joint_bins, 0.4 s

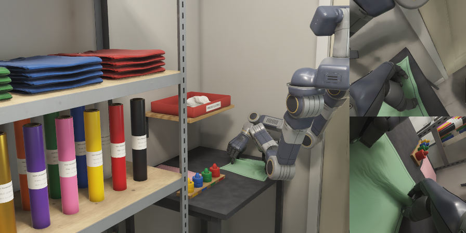R joints 20 35 -15 60 48 -82 -105, 575 -185 775, 33 1 -94, 0 100 1, 9, tips 15 31 125, 15 66 126, 6 43 75, -10 41 66, -21 39 59. L joints -31 27 -15 73 33 -72 -47, 373 -171 775, 0 0 -100, 0 100 0, 36, tips 15 -11 124, 15 -82 126, 6 -44 74, -10 -40 66, -21 -39 60. Torso joints 573. Base. Camera -461 1659 1490, 59 -77 -22, -80 -61 -2

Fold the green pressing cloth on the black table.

128 128 128 128 128 128 128 0 128 133 128 128 123 128 128 128 128 128 128 128 128 128 128 128 128 128 128 128 128 128 47 128 126 128 128 130 128 128 128 128 128 128 128 128 128 128 128 128 128 128
